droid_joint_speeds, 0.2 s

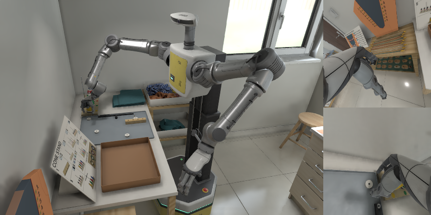R joints 86 57 -121 87 -129 47 -60, 655 -383 73, 5 5 -100, 74 -67 0, 37, tips 13 14 134, 16 87 135, 7 47 80, -11 44 72. L joints 35 122 -77 111 -113 15 -124, 378 618 213, 0 0 -100, -92 -40 0, 104, tips 9 10 133, 25 -112 135, 6 -113 135, -11 -113 131. Torso joints 771. Base. Camera 784 1188 948, -37 -79 -49, -91 42 2

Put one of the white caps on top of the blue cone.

[-0.21, -0.15, 0.04, -0.22, -0.10, -0.07, 0.07, 0.69, 0.003, 0.015, 0.000, 0.000, -0.013, 0.000, 0.000, 0.000, 0.000, 0.000, 0.000, 0.000, 0.00, 0.00, 0.00, 0.00, 0.00, 0.00, 0.00, 0.00, 0.000, 0.000, 0.000, 0.000, 0.000, 0.000, 0.000, 0.000, 0.000, 0.000, 0.000, 0.000, 0.001, 0.000, 0.000, 0.00]
